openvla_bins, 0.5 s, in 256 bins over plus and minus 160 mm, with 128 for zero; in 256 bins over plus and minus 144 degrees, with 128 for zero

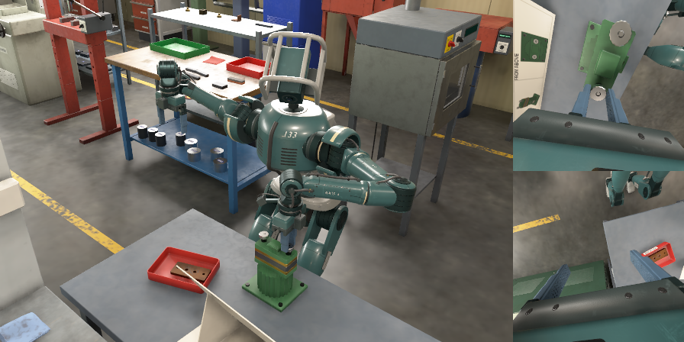R -303 -165 1697, 0 87 50, 76 33 -57, 110. L 93 214 1368, 0 87 50, 57 -41 71, 29. Base. Camera 1867, 0 -87 -50

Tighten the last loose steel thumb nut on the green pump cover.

128 128 128 128 128 128 255 128 128 128 128 176 156 0 128 128 128
